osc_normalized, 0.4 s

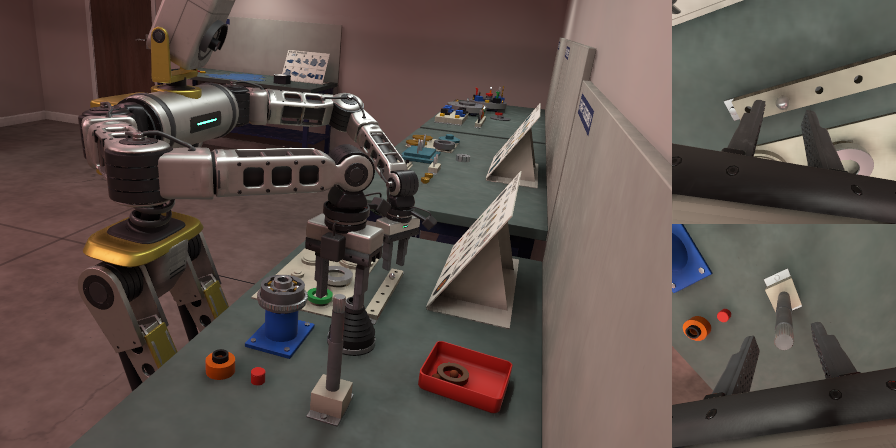R 518 -266 218, 0 0 -100, 98 -18 0, 56. L 499 237 62, 0 0 -100, -50 -87 0, 40. Base. Camera 745 -1009 632, -29 89 -35, 94 33 7

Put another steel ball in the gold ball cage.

[0.000, 0.000, 0.000, 0.000, 0.000, 0.000, -0.02, 0.011, 0.005, -0.138, 0.000, 0.000, 0.000, 0.28, 0.000, 0.000, 0.000]
